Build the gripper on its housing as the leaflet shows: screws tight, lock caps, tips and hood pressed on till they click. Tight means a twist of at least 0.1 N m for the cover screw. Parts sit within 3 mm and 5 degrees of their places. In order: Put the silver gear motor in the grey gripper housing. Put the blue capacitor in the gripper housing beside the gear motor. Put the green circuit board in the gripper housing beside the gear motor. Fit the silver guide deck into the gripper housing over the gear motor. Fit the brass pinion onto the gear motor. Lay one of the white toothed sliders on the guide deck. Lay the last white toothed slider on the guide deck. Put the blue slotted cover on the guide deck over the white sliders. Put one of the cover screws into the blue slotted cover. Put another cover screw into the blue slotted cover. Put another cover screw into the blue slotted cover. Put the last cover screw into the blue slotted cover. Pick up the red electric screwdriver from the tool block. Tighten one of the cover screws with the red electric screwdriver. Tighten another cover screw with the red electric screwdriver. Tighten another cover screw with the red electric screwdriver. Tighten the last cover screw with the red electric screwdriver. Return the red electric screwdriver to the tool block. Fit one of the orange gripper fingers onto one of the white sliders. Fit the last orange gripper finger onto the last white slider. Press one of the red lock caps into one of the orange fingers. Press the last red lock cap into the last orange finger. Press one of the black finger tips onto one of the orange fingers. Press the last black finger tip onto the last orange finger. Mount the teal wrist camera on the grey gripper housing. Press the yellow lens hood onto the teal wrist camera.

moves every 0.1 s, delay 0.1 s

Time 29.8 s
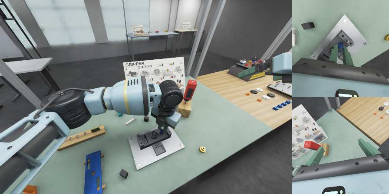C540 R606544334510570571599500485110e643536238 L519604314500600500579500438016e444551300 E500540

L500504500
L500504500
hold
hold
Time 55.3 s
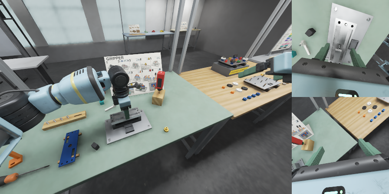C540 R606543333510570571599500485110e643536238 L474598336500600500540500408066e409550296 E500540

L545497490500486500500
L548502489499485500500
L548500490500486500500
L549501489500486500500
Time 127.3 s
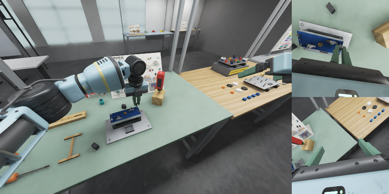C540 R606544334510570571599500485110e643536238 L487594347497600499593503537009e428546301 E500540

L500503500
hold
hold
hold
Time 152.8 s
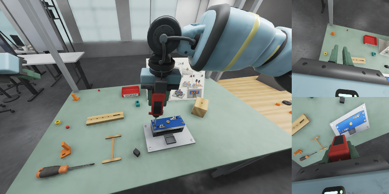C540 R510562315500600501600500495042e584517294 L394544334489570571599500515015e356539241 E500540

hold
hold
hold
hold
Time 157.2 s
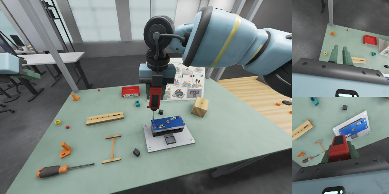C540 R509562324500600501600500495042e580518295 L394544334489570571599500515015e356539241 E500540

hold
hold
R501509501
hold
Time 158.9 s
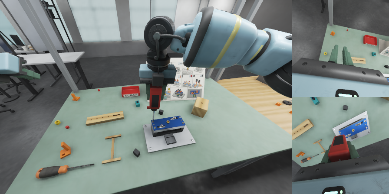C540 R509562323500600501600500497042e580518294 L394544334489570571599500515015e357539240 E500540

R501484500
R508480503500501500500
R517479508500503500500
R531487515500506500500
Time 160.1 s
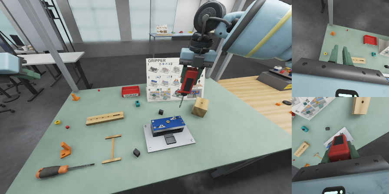C540 R548555342499600500596501473042e600519288 L394544334489570571599500515015e356539241 E500540

R546501520500509500500
R547501521501509500500e508500496
R547501521501508500500
R547501522500509499500
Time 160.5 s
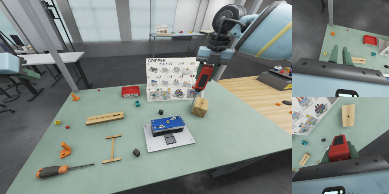C540 R569556351499600500591501460042e604521286 L394544334489570571599500515015e356539241 E500540

R543504521500508499500
R528510514501505500500
R514516506
R504512501500501499500
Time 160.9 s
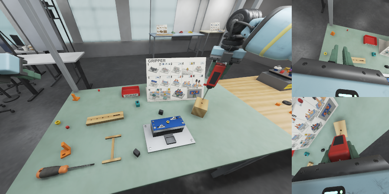C540 R586559359499600500586501450042e604523286 L394544334489570571599500515015e356539241 E500540

hold
hold
hold
R499500500
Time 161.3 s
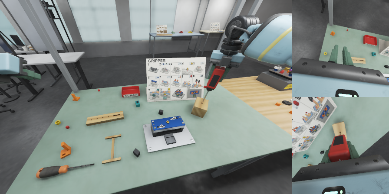C540 R588562360500600500586500449042e605524286 L394544334489570571599500515015e356539241 E500540

R498502500
R498504500
R500505500
R500505500
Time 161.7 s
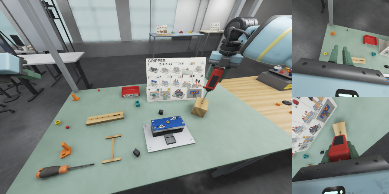C540 R587563360500600500586500449042e605525287 L394544334489570571599500515015e356539241 E500540

R500505500
R500505500
R500505500
hold
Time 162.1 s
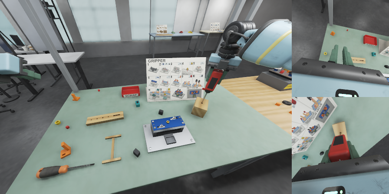C540 R587566360500600500586500449042e606526286 L394544334489570571599500515015e356539241 E500540

hold
hold
R499505500
R499512500
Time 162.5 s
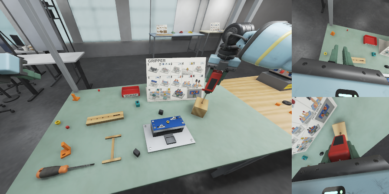C540 R587567360500600500586500449042e606526286 L394544334489570571599500515015e356539241 E500540

R500516500
R501522500
R502529501
R501518501
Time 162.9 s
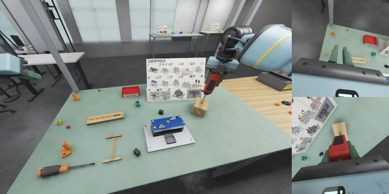C540 R587571360501600501586500449042e607529287 L394544334489570571599500515015e357539241 E500540

R499510499
R499509499501500500500
R500510500
R500509501
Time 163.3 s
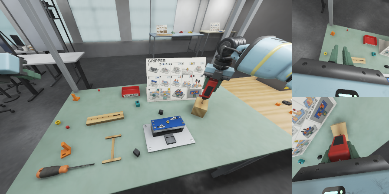C540 R587578360500600500586500449042e609532286 L394544334489570571599500515015e357539241 E500540

R500505501
R499502500500500500515
R499502500500500500512
hold
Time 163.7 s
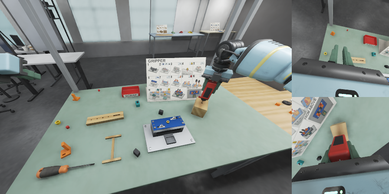C540 R587581360500600500586500449048e608533286 L394544334489570571599500515015e357539241 E500540

hold
hold
hold
R500489500 L502510493496498499508
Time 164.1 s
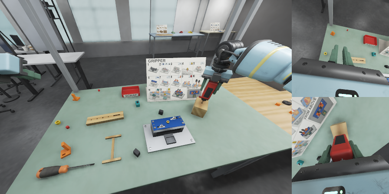C540 R587581360500600500586500449054e608533286 L394544334489570571599500515015e356539241 E500540

R500477500 L504522486491495498500
R499467500 L507533478487493497500
R499463499501500500500 L510540472483491496500
R502459497503499499500 L512543470482490496500
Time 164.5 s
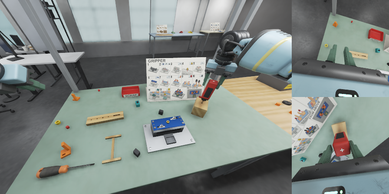C540 R587570360500600500586500449054e607530286 L396555327487580559597500523023e356540241 E500540

R507460493505497497500e507479489 L512542471482490495500
R512471487510494494500e524484478 L511537474484491495500e500502503
R515484482515492492500 L509531477486493495500
R517488479517491492500 L509528478487493495500
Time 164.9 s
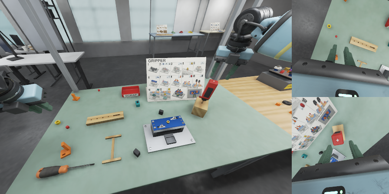C540 R590556356506599513589500455054e611522281 L401572315486593535593500536023e357541242 E500540

R518489477519490492500 L510532476487492494500
R518486475522489492500 L511536474486492493500
R519485473524487492500 L512538472485491492500
R521486471525487493500 L513537474485491492500
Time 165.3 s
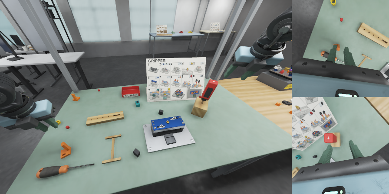C540 R598550345514589544595500470054e630524263 L406587304492599513588500547023e357544242 E500540

R518488475522489495500 L510533482489494494500
R513490482516492497500 L505527491495497496500
R507493490509495498500 L501516498
L500506500
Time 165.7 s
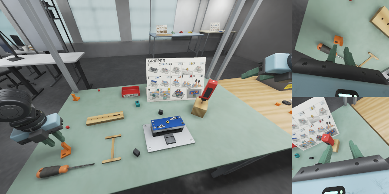C540 R605545336511571570599500484054e642533241 L409600297500600500584500554023e356547241 E500540

hold
L500500500
hold
hold
L500507502
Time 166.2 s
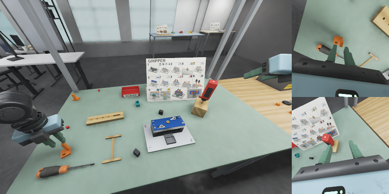C540 R606545335511570571599500485054e643534238 L409601297500600500584500554023e356547241 E500540

L499515503
L499519503
L499521501
L500520500
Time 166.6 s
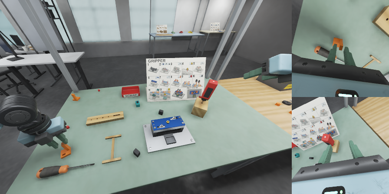C540 R606545335511570571599500485054e643534238 L409606298500600500584500554023e357549241 E500540

L500516500
L500509501e500499501
hold
hold
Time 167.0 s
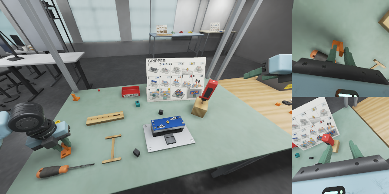C540 R606545335511570571599500485054e643534238 L409613298500600500584500554023e357550242 E500540

hold
L500500500500500500476
hold
hold
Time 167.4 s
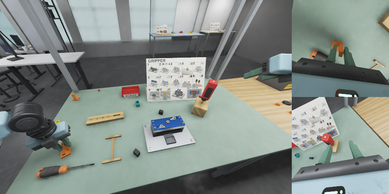C540 R606545335511570571599500485054e643534238 L409613298500600500584500554015e357550242 E500540

hold
hold
hold
L500494500
L500483500
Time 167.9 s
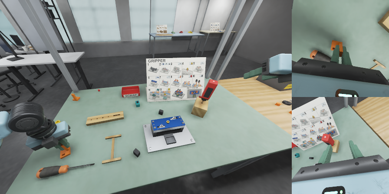C540 R606545335511570571599500485054e643534238 L409613298500600500584500554009e357550242 E500540

L500475500
L500475499
L500482499
hold
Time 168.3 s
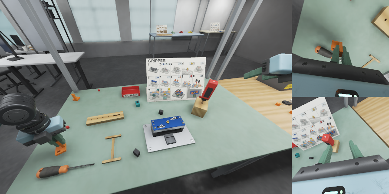C540 R606545335511570571599500485054e643534238 L409603298500600500584500554009e356548241 E500540

L500499500
L500500500
hold
L507498502500501500500
L519496504500502500500
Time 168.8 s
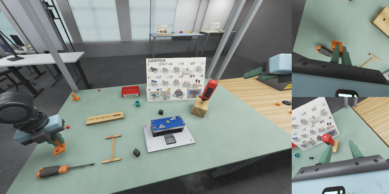C540 R606545335511570571599500485054e643534238 L409602298500600500584500554009e356547241 E500540

L533494507500503500500
L546493510500504500500e518500543
L552492511499505500500
L553491510500506500500
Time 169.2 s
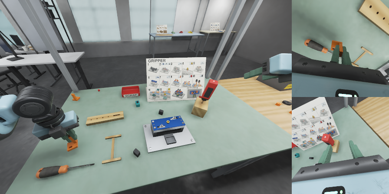C540 R606544335511570571599500485054e643534238 L425599301500600500587500549009e361547254 E500540

L553492509500506500500
L553492509500505500500
L553491511500505499500e539496541
L554490512500505499500e542494538
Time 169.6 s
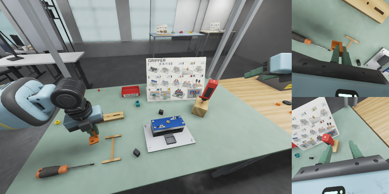C540 R606544335511570571599500485054e643534238 L449595305499600500591501542009e376548274 E500540

L553490512500505500500e545494535
L551490511500505500500e545495530
L551490511500505499500e546494526
L552490511501506499500
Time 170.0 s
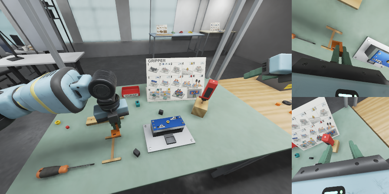C540 R606545335511570571599500485054e643534238 L471591311499600499594501535009e395546290 E500540

L553491510501506500500
L554491510500505500500
L553491510500505499500
L552490510501505499500
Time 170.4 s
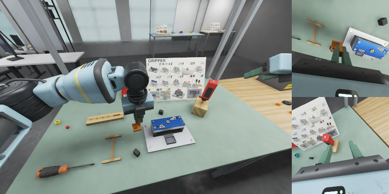C540 R606545335511570571599500485054e643534238 L495587315499600499596501527009e418543299 E500540

L552490510501505499500e552489504
L552491511500506500500
L542498511500505500500
L526510507
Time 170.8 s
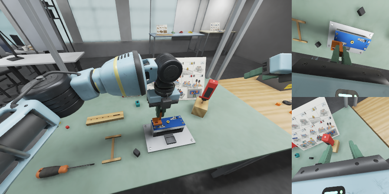C540 R606544335511570571599500485054e643534238 L518583319499600498598501519009e441539301 E500540

L510514504
L502508502
L500502501
hold
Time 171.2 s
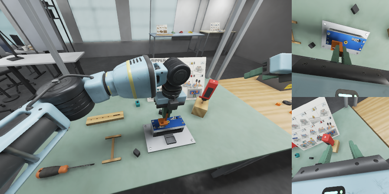C540 R606544335511570571599500485054e643534238 L522587321500600499598500518009e449541300 E500540

hold
L500501502
L500502504501500500500
L500504503
